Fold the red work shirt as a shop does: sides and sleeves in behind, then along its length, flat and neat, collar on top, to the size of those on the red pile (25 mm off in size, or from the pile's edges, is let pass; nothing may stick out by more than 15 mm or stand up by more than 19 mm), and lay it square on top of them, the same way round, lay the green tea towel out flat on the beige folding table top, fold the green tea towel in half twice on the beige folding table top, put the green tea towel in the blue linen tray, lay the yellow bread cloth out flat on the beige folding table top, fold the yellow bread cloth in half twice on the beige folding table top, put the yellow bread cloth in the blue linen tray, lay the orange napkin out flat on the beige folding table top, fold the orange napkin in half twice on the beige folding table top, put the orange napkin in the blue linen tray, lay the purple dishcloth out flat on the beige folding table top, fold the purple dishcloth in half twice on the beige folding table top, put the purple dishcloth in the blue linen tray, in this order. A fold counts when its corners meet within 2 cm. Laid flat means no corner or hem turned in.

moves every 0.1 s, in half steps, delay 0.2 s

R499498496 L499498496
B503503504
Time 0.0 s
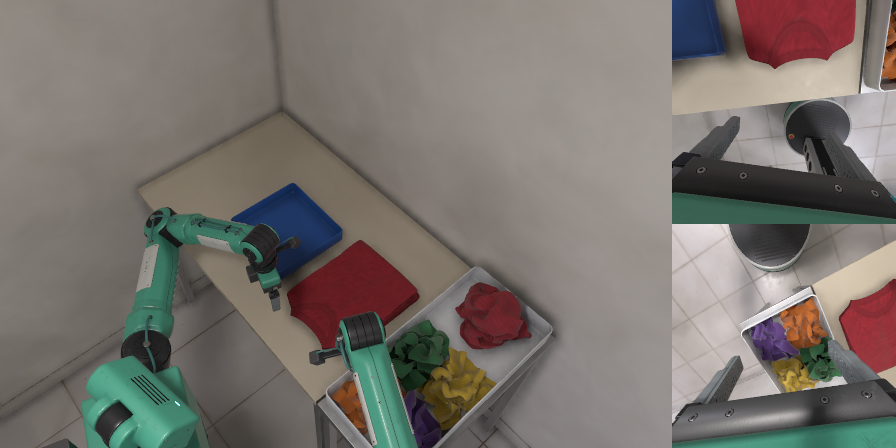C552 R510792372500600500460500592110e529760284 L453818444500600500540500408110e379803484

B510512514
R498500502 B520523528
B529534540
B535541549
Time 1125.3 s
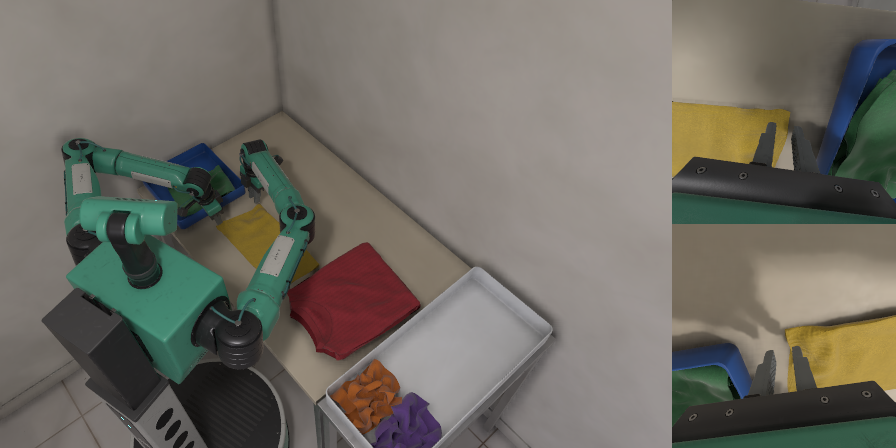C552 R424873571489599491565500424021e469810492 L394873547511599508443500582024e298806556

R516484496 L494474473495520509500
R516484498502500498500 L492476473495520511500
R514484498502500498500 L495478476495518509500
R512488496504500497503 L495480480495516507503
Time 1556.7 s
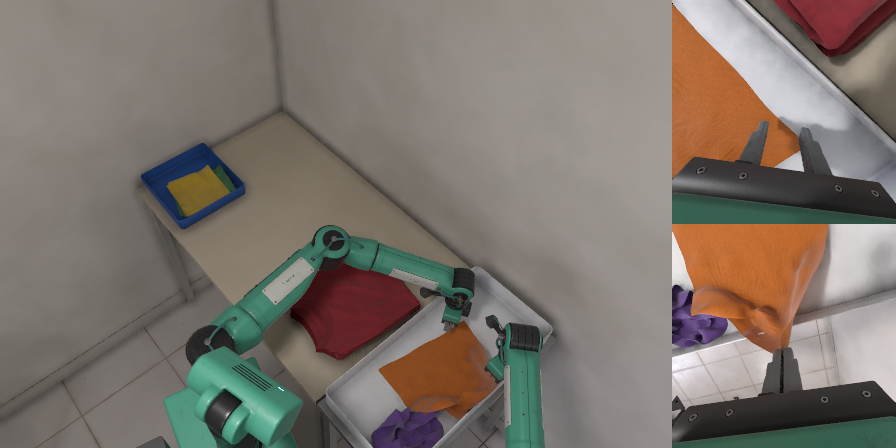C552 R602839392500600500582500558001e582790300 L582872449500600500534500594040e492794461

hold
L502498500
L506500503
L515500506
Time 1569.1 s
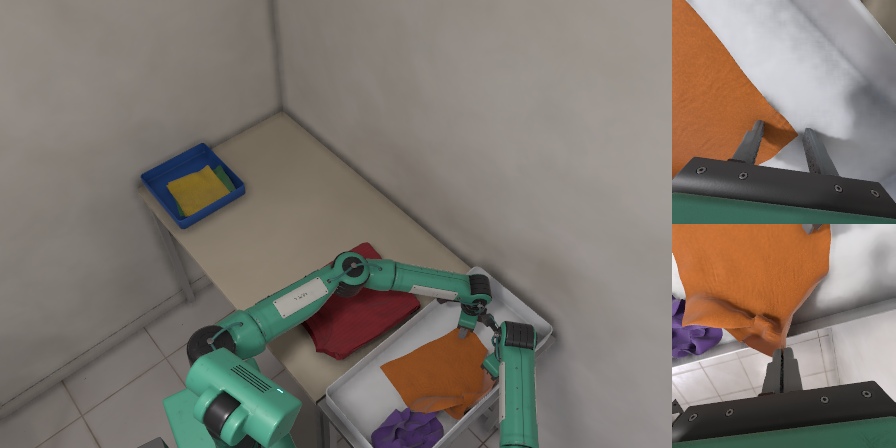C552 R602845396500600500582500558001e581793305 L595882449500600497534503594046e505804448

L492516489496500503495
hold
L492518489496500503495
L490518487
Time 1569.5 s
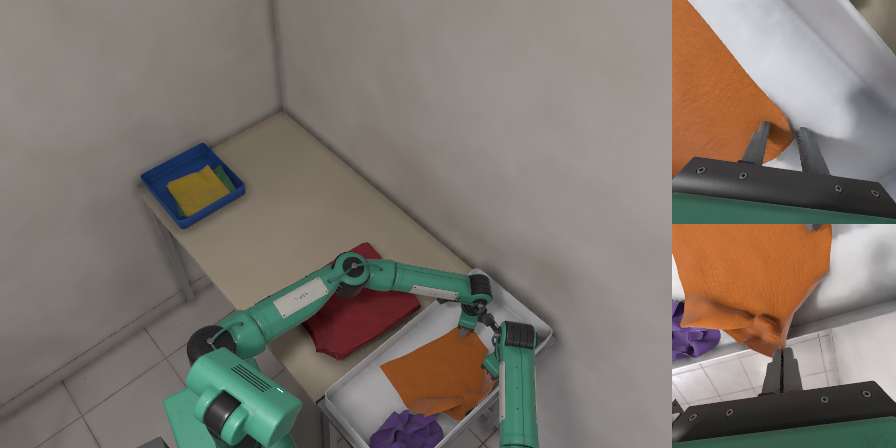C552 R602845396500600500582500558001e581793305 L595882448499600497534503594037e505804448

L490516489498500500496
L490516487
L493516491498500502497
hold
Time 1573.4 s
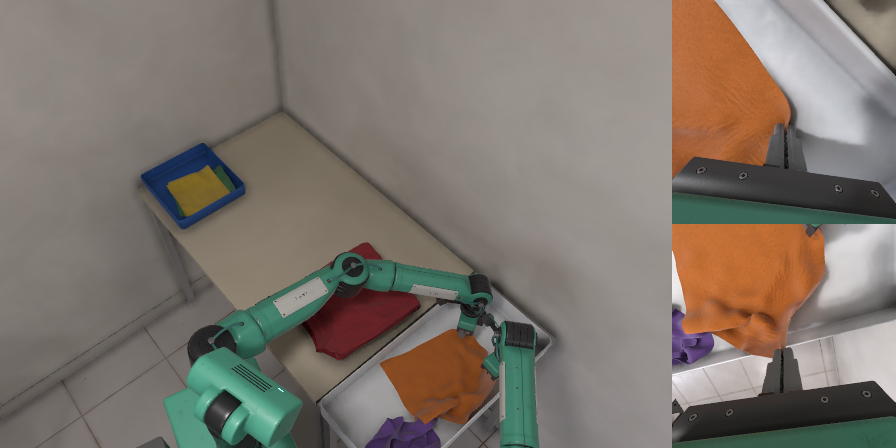C552 R602845396500600500582500558001e581793305 L593882444496599489534512593002e504805448

hold
L497516496
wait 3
L498514498
L502514500
L505514503
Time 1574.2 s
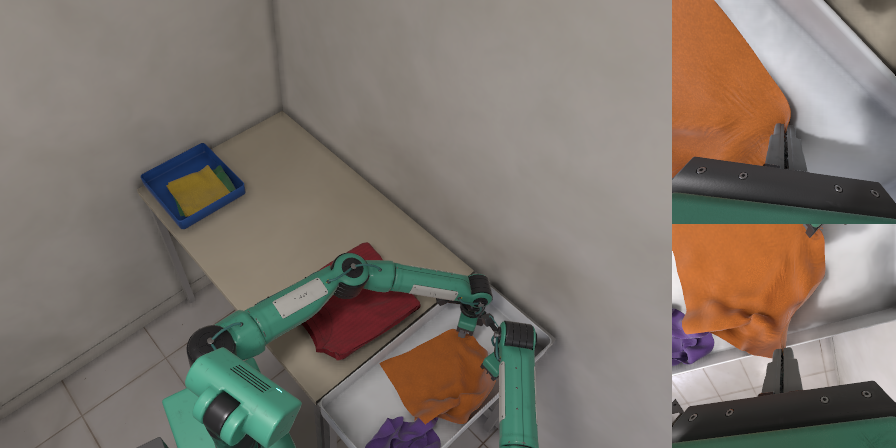C552 R602845396500600500582500558001e581793305 L593882444496599489534512593002e504805448

L509514507
L507516507
L505516507
L507516509
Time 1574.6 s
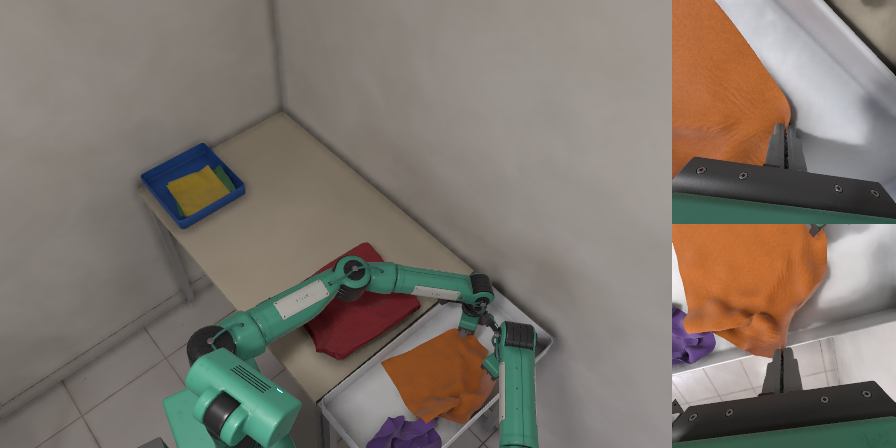C552 R602845396500600500582500557001e581793305 L595882445496599489534512593002e506806445

L510516511
L505516507
L505516507
L505516507
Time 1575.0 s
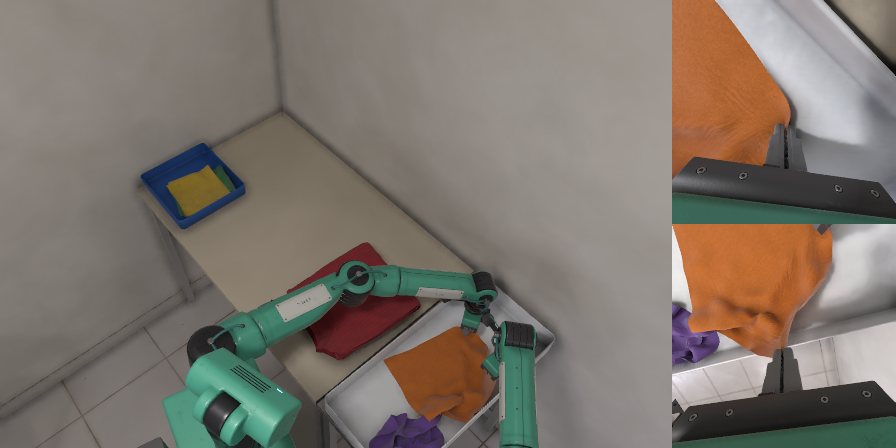C552 R602845396500600500582500558001e581793305 L596882446496599489534512593002e508807442

L507516509
L507516507
L505516509
L505516509
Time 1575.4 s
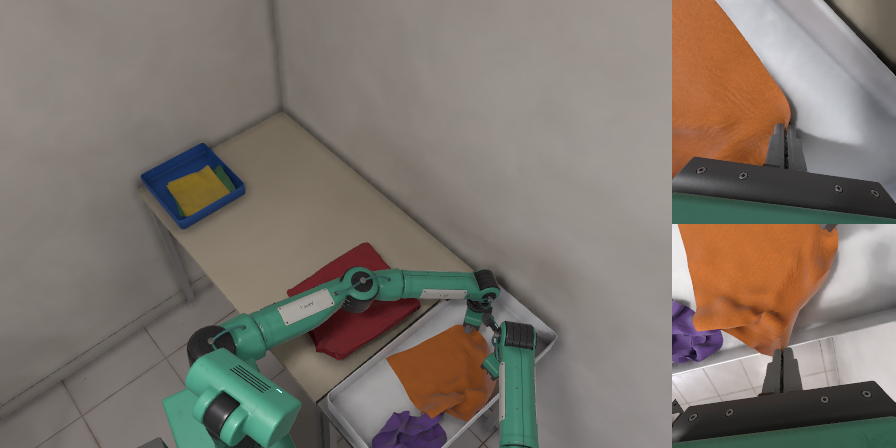C552 R602845396500600500582500558001e581793305 L599882448496599489534512593002e512808436

L503516508
hold
hold
hold
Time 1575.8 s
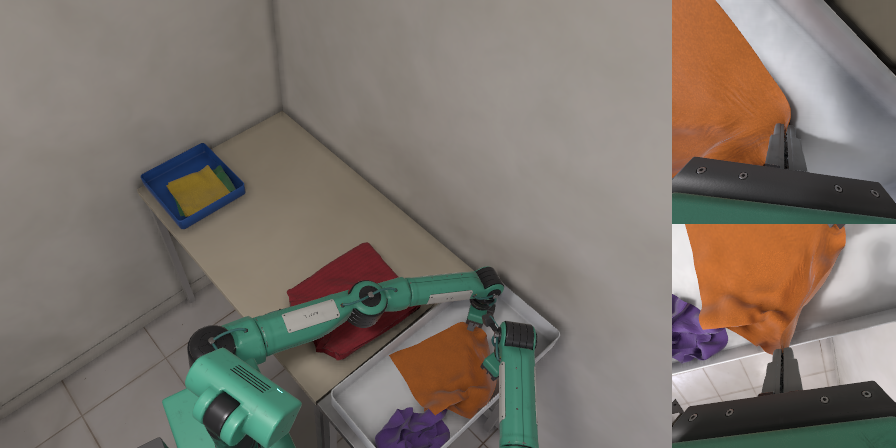C552 R602845396500600500582500558001e581793305 L601882450495599488535513593002e516810427

R500500502 Le504512485
hold
hold
L494514499
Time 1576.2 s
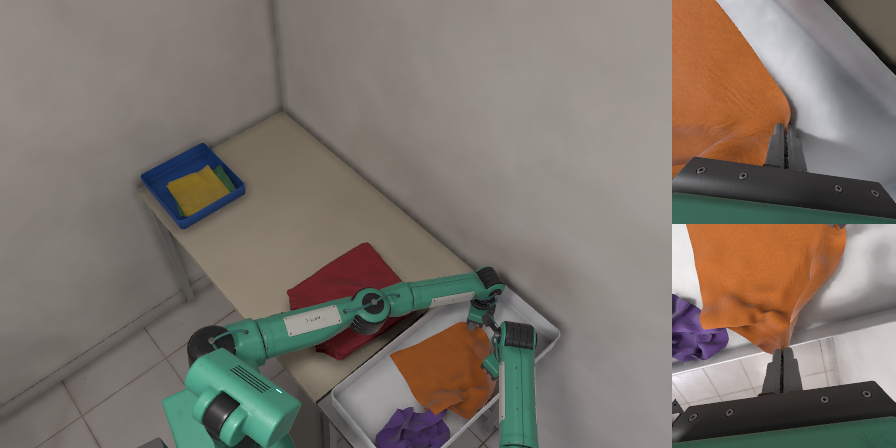C552 R602845396500600500582500558001e581793305 L601882450495599488534512593002e518811423

L496512501504500497500e485500534
R500498500 L494506501508498497500
R498494500 L486494500513498494500
R495488497 L475480497517500494500
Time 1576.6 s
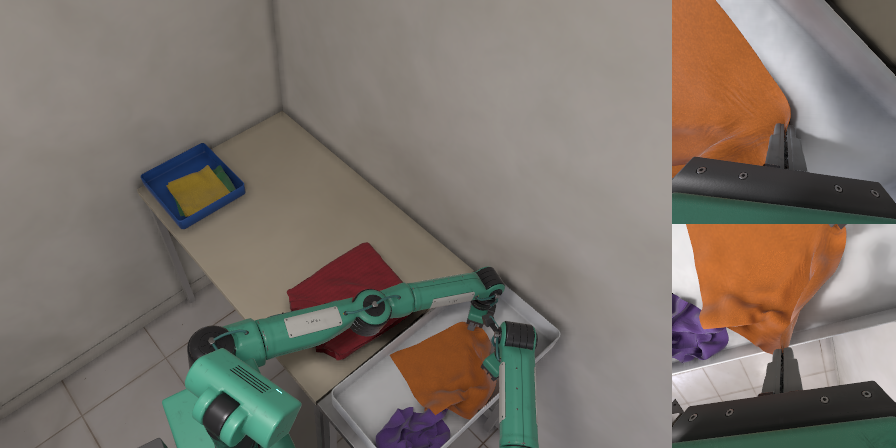C552 R602845396500600500582500558001e581793305 L601882450496599490535511593002e517810426

R493482493500504500500 L469460492513502494500
R493478491500508500500 L466444488505506495500
R493478491500508500500 L462440489502508498500
R493478491500508500500 L459440494500510500500
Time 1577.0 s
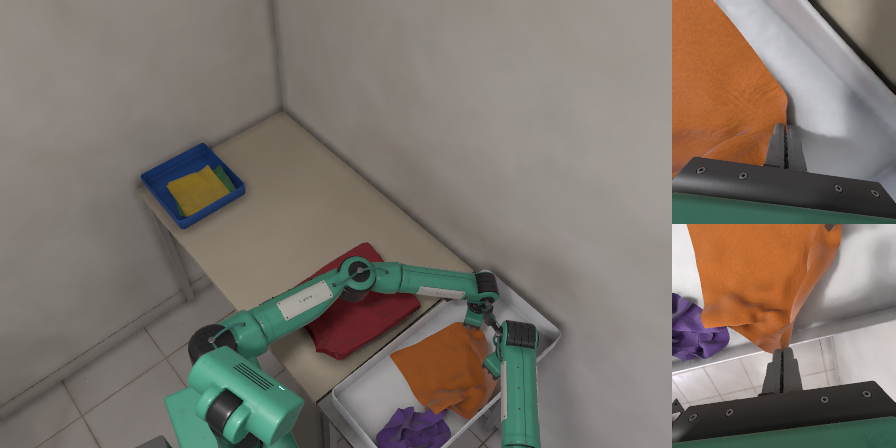C552 R602843396500600500583500556001e581791304 L597877449500600500535500594002e504799449

R490476489500508500500 L457438494498510502500
R490474489500508500500 L455436494498510502500
R488472487500506500500 L455436494500512500500
R486470488500506500500 L455438494500516500500
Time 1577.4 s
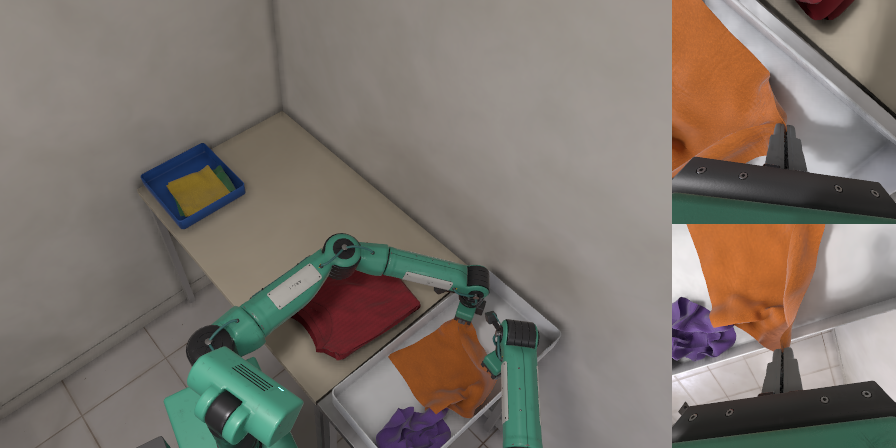C552 R600839394500600500586500552001e582790302 L590866448501600500541499591002e498793456

R482468486500506500500 L455438496500516502500
R480468487 L455438496500516502500
R480468487500504500500 L455438496500516500500
R480466487500504500500 L457440496500516500500
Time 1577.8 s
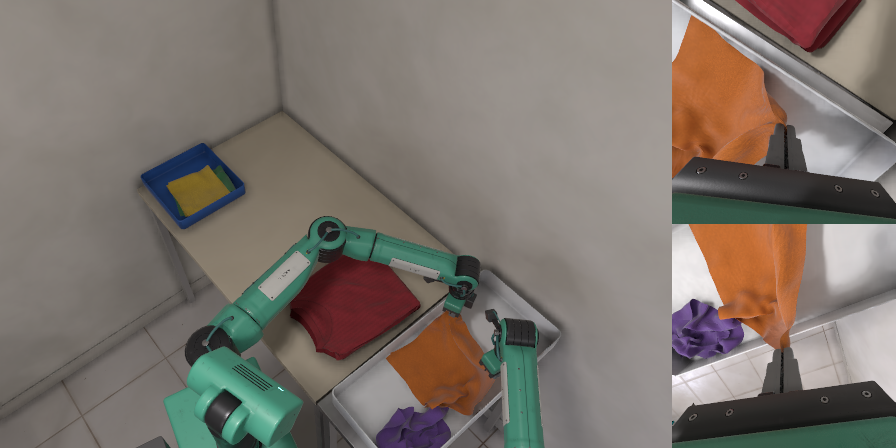C552 R598833392500600500588500548001e582787300 L581853447501600500550499587002e489785463

R480464487500504500500 L455440496498516502500
R478464489500504500500 L457438496498518502500
R476464489500506500500 L459436495500520500500
R476462489500506500500 L463434497500522500500
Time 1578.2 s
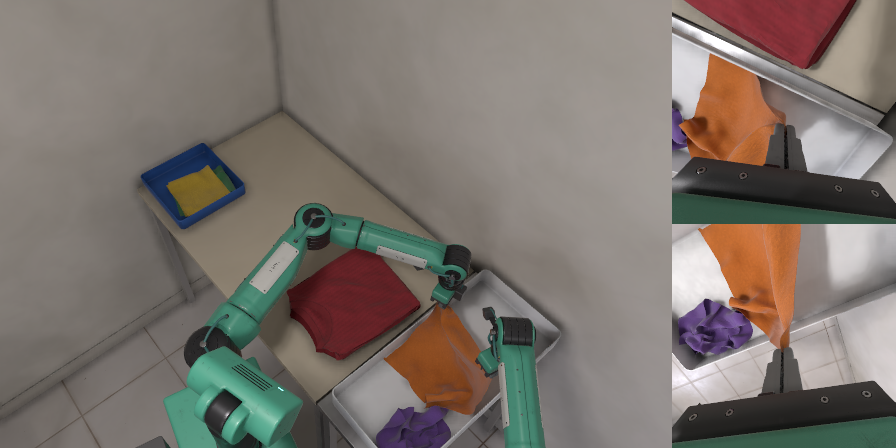C552 R593825389500600500589500545001e582783297 L571839447500600500561500580002e479777470

R477458491500506500500 L465432495500524500500
R475458493 L465434495500526502500e478470505
R473458494498504500500 L465434497500526500500
R475458493498506500500 L467434498500524500500
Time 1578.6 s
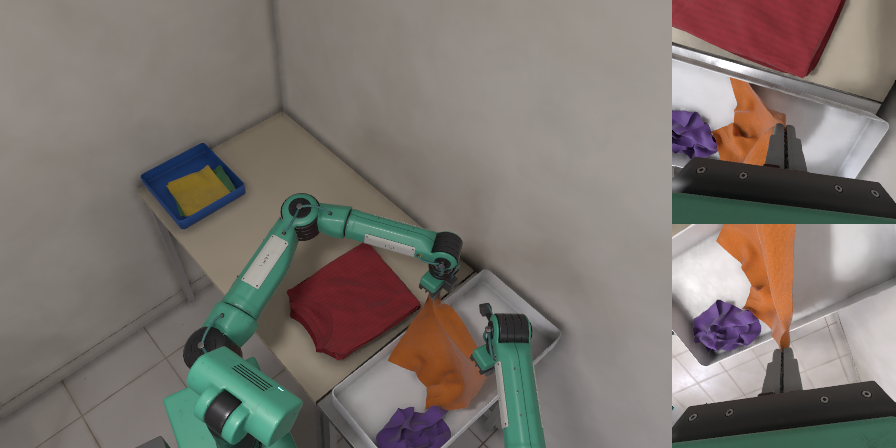C552 R589817388500600500591500542001e582778296 L563826446501600500573499568002e472771472

R477462495500506500500e494470501 L471442496500522500500
R481468495e492462497 L475448497500518502500
R487478494500502500500 L481464496500514502500
R491486495 L490476497500508500500
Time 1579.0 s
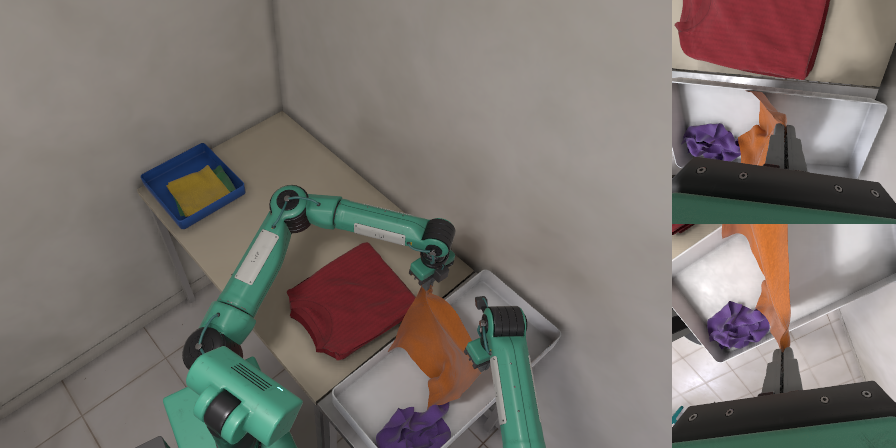C552 R584810387500600500592500539001e581774296 L558815446501600500583499556002e468767473

R495492497 L496488499500504500500
L498496498
hold
hold
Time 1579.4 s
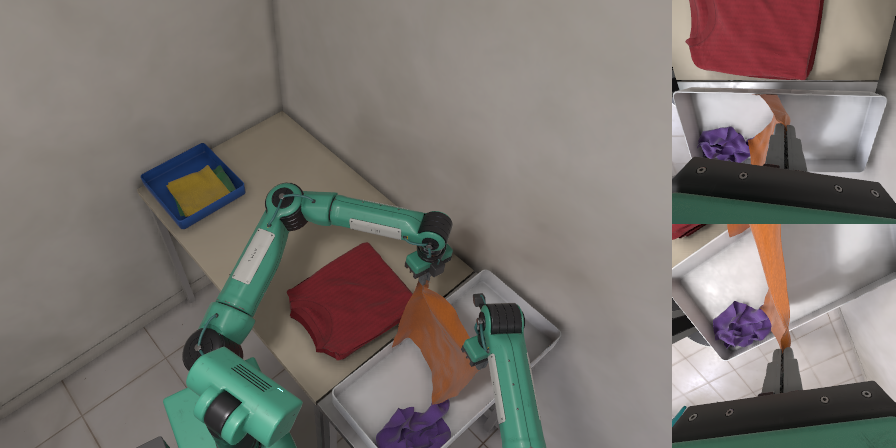C552 R582807387500600500592500538001e580770295 L555809446500600500586500551002e466766473

hold
hold
R499500496 L499498496
hold
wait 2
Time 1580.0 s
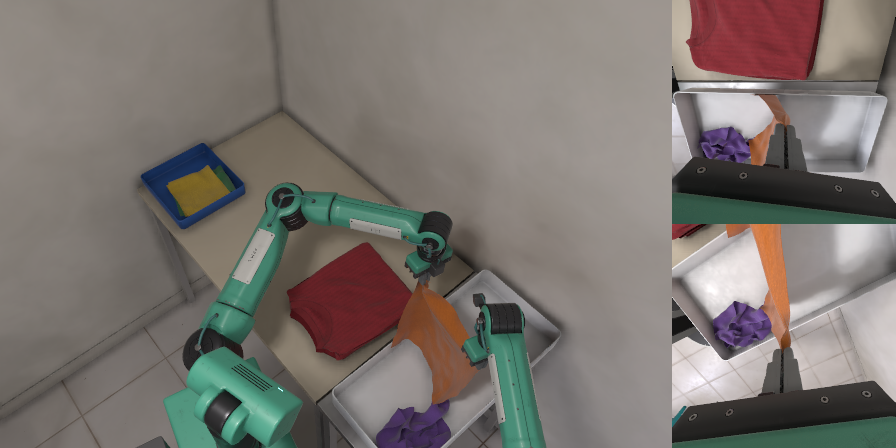C552 R583807386500600500592500538001e581770295 L555809446500600500586500551002e466766473

R497496496
R497490496e500490500 L500490498e506488497
R499476496e500478502 L500476498e506474497
R500460498e500464502 L497460496e506462497
R498450498e499456504 L497450496e506456497
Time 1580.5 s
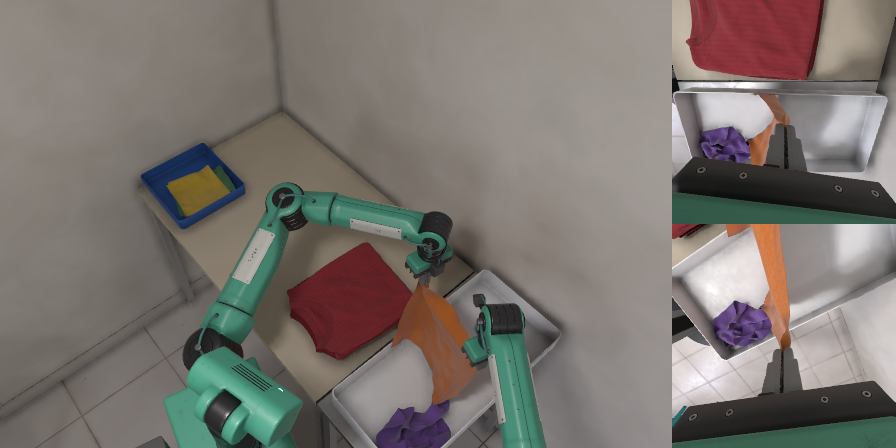C552 R583806386500600500592500538001e581768295 L556808446500600500586500551002e467763473

R498440498e499450504 L498440498e505452495
R497448496500502500500e499456504 L498446498e508456497
R497452496e501460504 L497452496e508458497
R498456498e501460504 L499454496e508458497
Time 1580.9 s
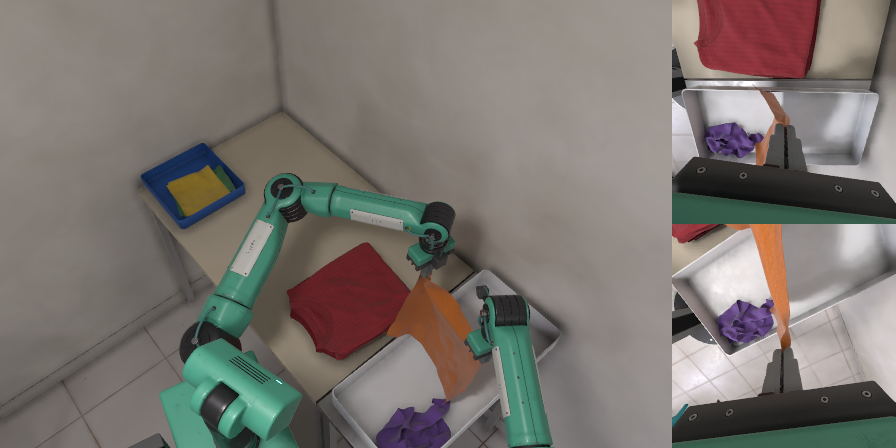C552 R583795386500600500592500538001e580758295 L555797446501600500586500551002e466753473

R500456498e501458504 L500454498e506458497
R498454498e501458504 L498454498e506458497
R497454496e500460502 L497456496e506460497
R497460496e500464502 L497460496e506462499
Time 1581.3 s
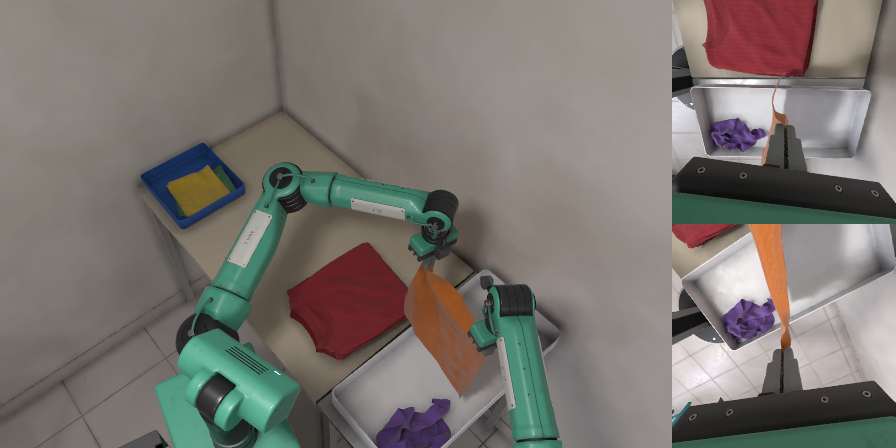C552 R583787386500600500593500537001e580751295 L556789446500600500586500551002e467746473

R499472496e502468502 L500470498e506466499
R500488498 L500486498
hold
hold
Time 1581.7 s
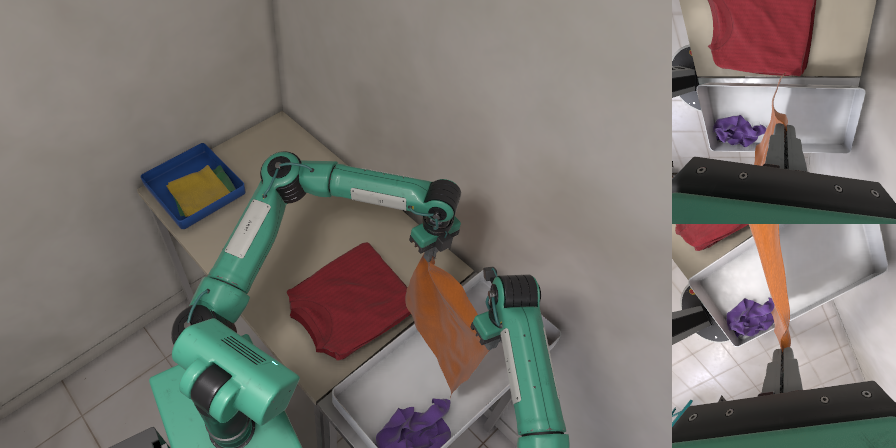C552 R582779386500600500593500537001e581742295 L556781446500600500586500551002e466737473

hold
hold
hold
R497496496
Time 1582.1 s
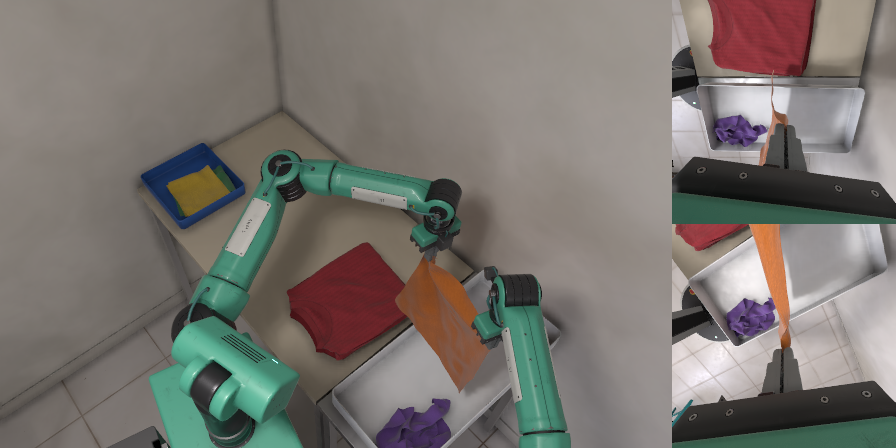C552 R583779386500600500593500537001e580742295 L556781446500600500586500551002e466737473

hold
hold
hold
hold
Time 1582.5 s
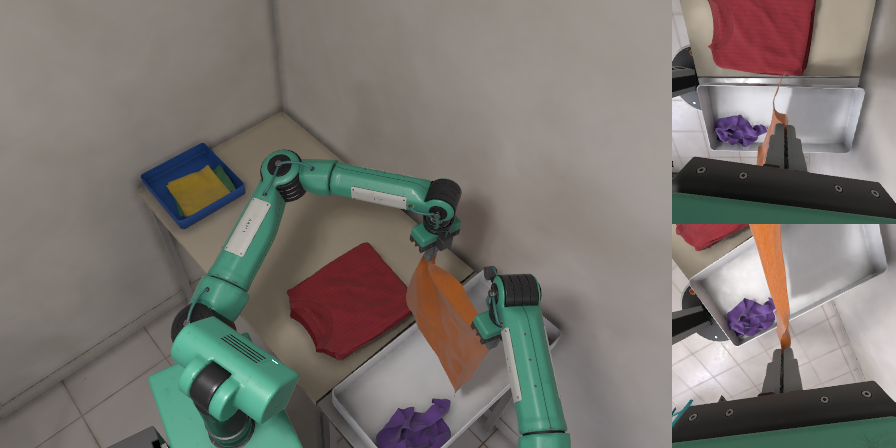C552 R583779386500600500593500537001e580742295 L556781446500600500586500551002e466737473

hold
R493498493 L493496495500502500500
R485498490 L487496492500504500500
R469496482500504500500 L476496485500506500500
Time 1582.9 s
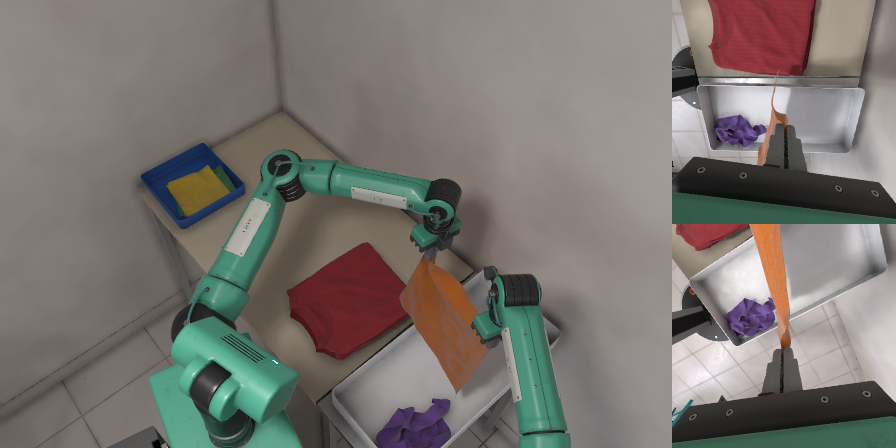C552 R582779386500600500593500537001e580742294 L556781446500600500586500551002e466737473

R454496476500506500500 L467494480500508500500
R441496470500506500500 L458494475500510500500
R433496467500506500500 L452494472500512500500
R433496465500506500500 L452496470500512500500
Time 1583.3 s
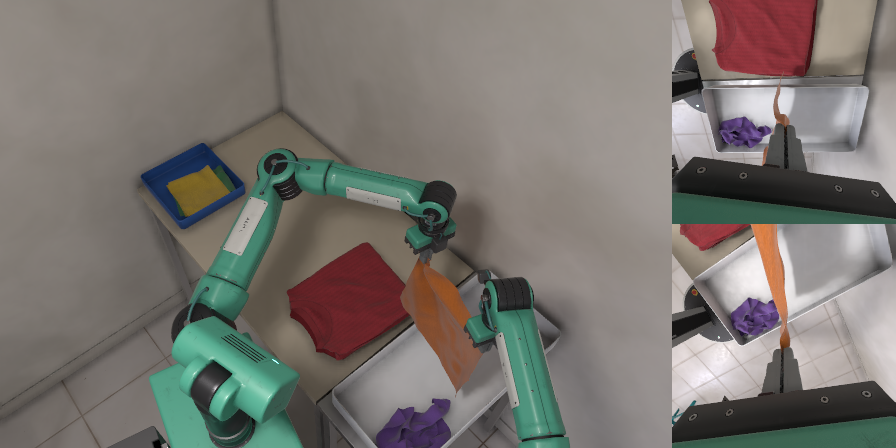C552 R577779383500600500593500536001e581741292 L552781444500600500588500547002e463737474

R433498465500508500500 L452494470500512502500
R435498466500508502500 L452494472500512502500
R433498467500508502500 L452494470500512500500
R433496465500508500500 L450494471500512500500e475496507
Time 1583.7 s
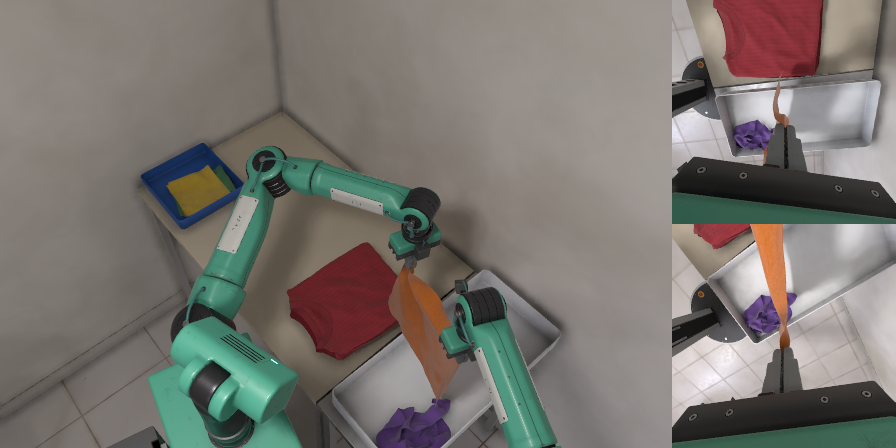C552 R562778376501600500595499530001e581740286 L540780438500600500592500539002e456737477

R433496467500506500500 L450494473500512502500
R431496467500506500500 L450494473500512502500
R431498465500508502500e495486493 L452496470500512500500
R433498465500508502500 L452494470500512500500
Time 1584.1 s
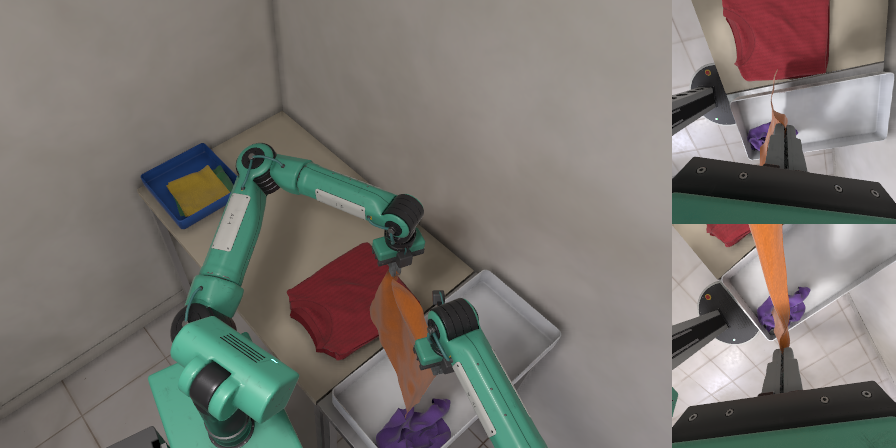C552 R548778369501600500597499526001e581738284 L530779432500600500595500530002e450737479

R435498465500506500500 L452494470500512500500
R441498468500506500500 L456494476500512500500e480494503
R450498473500506500500 L463494479500510502500
R463498481 L474496483500508502500
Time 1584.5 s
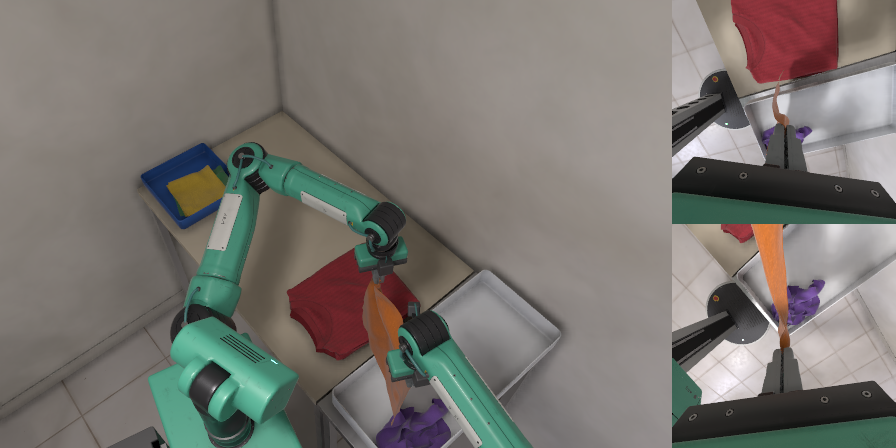C552 R536778363501600501598499521001e580735283 L522779427501600500597499523002e446737480

R476498487498502502500 L484498488
L493498493
hold
R499498496
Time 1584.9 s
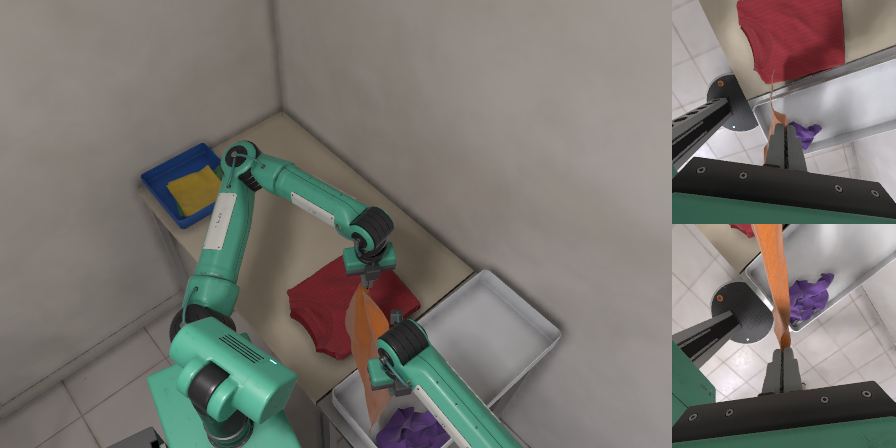C552 R528778360500600500598499518001e580733283 L516778424500600500598500518002e443737480

hold
B500501500
B499507505
L498498498 B498519515
